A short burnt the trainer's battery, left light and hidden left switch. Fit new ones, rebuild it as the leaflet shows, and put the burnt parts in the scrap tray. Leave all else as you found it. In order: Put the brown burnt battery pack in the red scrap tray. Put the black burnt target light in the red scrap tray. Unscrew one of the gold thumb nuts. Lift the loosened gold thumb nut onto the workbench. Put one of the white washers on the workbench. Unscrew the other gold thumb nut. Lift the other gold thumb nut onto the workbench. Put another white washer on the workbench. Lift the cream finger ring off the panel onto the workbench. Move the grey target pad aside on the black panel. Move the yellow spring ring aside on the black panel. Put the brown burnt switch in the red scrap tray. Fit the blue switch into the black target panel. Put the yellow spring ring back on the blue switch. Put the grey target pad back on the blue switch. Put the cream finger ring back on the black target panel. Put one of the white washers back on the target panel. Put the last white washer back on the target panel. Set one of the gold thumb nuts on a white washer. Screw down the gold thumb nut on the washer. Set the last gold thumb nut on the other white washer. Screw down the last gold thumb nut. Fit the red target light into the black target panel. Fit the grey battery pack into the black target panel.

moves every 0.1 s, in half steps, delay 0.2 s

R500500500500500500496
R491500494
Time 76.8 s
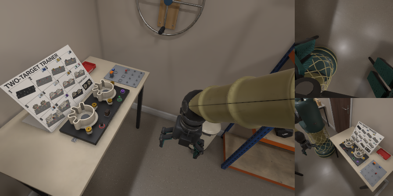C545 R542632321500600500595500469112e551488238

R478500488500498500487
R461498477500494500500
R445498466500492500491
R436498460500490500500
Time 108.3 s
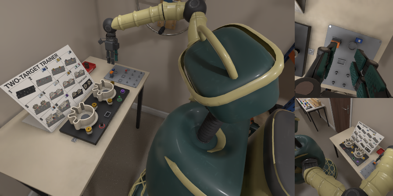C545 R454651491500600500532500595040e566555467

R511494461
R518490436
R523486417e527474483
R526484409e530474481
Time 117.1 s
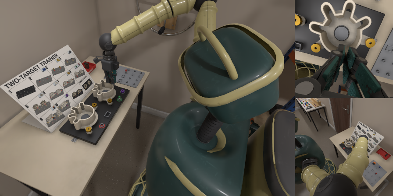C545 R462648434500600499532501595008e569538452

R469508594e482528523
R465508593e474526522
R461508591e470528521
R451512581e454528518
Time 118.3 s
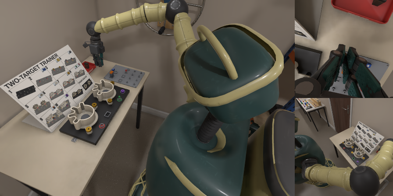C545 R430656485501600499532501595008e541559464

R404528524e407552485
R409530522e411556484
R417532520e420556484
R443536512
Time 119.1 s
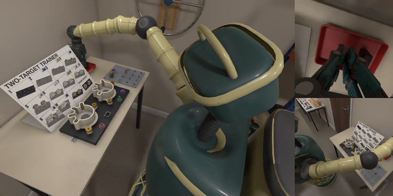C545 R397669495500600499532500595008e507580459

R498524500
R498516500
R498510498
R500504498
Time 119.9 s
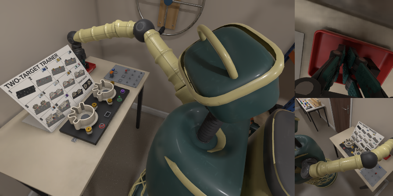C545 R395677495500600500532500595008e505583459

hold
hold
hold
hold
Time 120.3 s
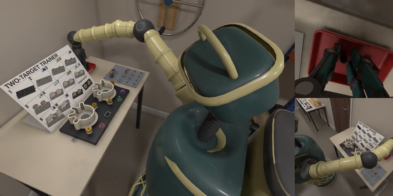C545 R395677495500600500532500595024e505583459

hold
R500490498
R500478498
R498460498
R498450498e507484497
R504446499e514480499
R519448497e524470500
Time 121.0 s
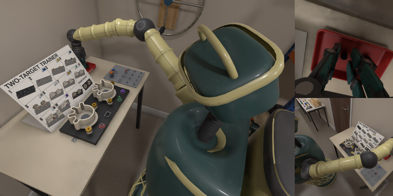C545 R395672495500600500532500595024e505581459

R545446490e550452507
R570446482e575438513
R586454475e589438514
R588466471e591446514
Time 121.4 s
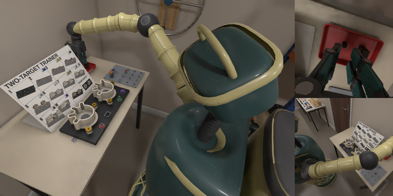C545 R400661494500600500532500595024e512574459

R589476469e589452512
R591480468e588456510
R591482466e588462508
R591482466e588468506
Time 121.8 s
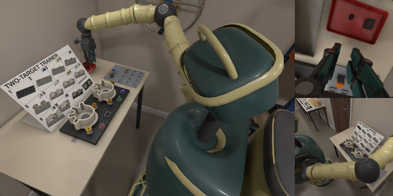C545 R419653488499600500532500595024e532561462

R590480465e589470504
R588480463e586474499
R575482446e572474493
R558484427e555472486
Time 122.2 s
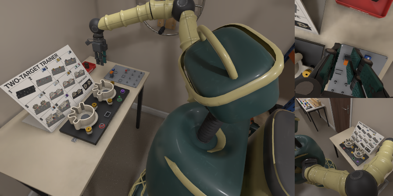C545 R439649481499600500532500595024e553553463

R545484417e542470481
R540486412500500498503e532472479
R526488409498502498500e517470475
R511492406498506498508e499470471
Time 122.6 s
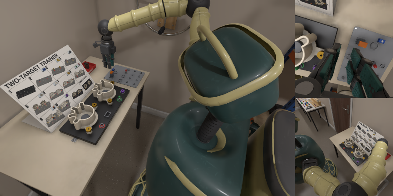C545 R453645466499600500532500595024e567547460

R495494406498508498500
R485496404498510500505
R480498405500512500500e461468458
R479498403500512500505e459470458
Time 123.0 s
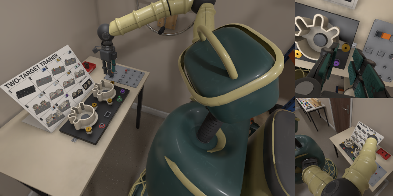C545 R456643446500600500535500594032e567540454

R479496403498512500500e457470456
R480496405498510500500e459472454
R484498428498508500500e470480464
R490498455498506500500e481488480
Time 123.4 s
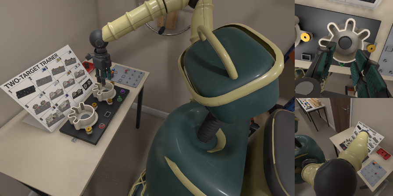C545 R452643425500600501544499590043e558532444

R495498481
R499500494498500502503
hold
R500500500500500500500
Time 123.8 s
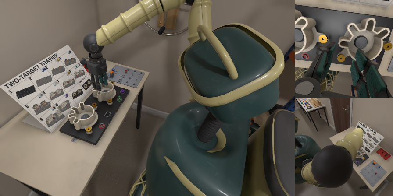C545 R450642414500600500548500588043e553529438

hold
hold
hold
hold
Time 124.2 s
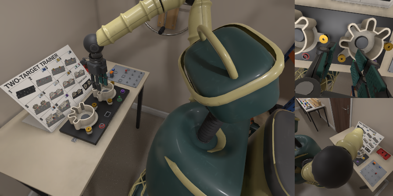C545 R450642414500600500547500588043e554529438

hold
R498500498500506500500
R497502495500514500500
R496504491500524500500
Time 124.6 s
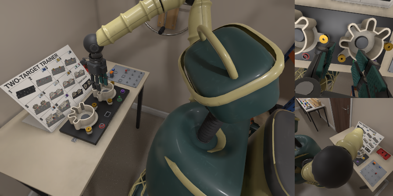C545 R450642414500600500548500588046e554529438

R494506489500530500500
R492508486500532500500
R492508486500534500500e483486469
R494506487500534500500e485486471
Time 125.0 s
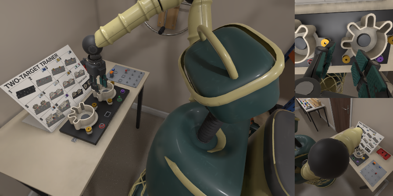C545 R448643412500600500564500577046e551526433

R494506489500532500497e485486469
R494506489500532500497e484486467
R492506488500534500500e484486465
R494506489500534500500e482486464
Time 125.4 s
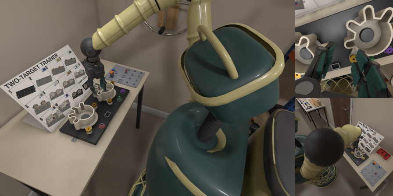C545 R447645409500600500581500558043e547523426

R494506487500532500500e484488465
R492508486500532500500e482488464
R494508489500534500500e482488464
R494508489500534500500e482488464
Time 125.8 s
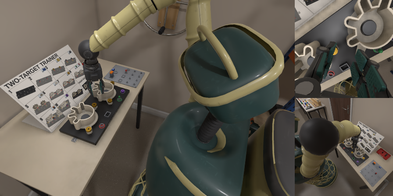C545 R445647406500600500594500535043e544520418

R494506489500532500500e484490465
R492506488500532500500e484492465
R492506488500534500500e484492463
R494506489500534500500e484492463
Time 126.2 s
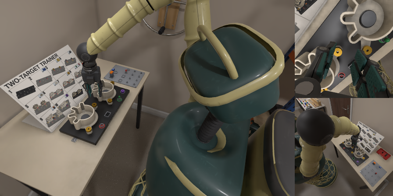C545 R444648404500600500600500510043e539517410

R494506487502532500500e484492463
R494508489502532500500e484494463
R494508489500534500500e482494462
R496514491500534500500
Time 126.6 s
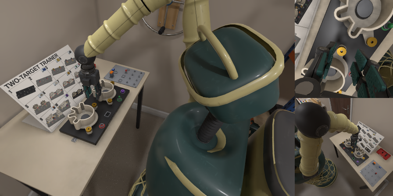C545 R442650401500600500599500484043e536516402

R496524491500532500500
R497532493500532500500
R499534494500532500500
R499524496500524502500
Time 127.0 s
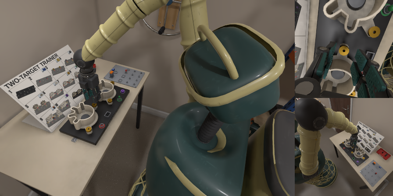C545 R441654400500600500591500459043e531515393

R498514498500514502500
R500506500500506500500
hold
hold
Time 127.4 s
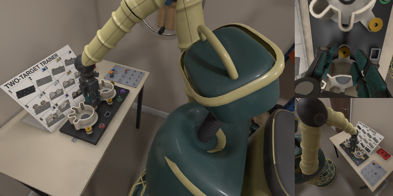C545 R441659399500600500584500445043e525516388

R500504498
R500510498
R500518500
R500522500500500500497
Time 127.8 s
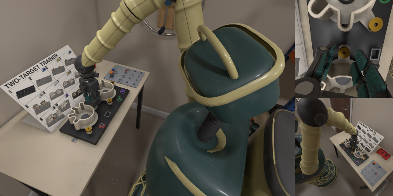C545 R441660399500600500584500445043e525516388

R500526500e486510510
R500524500
R502518500
R502510500
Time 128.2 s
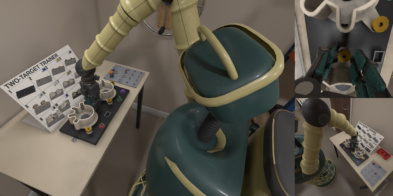C545 R441665399500600500584500445040e522518389

hold
R500502500
hold
hold
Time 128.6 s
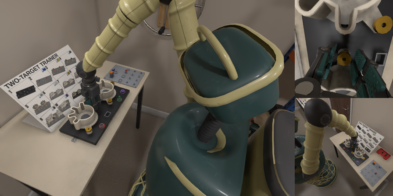C545 R441667399500600500584500445040e520519390

R500498498500500500460
hold
R500500500
hold
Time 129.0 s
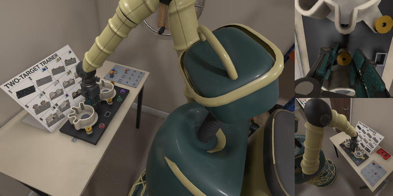C545 R441667399500600500584500445027e520519390

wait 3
R500498500
R500494500
R500492500
R500488500
R500486500
R500484500
hold
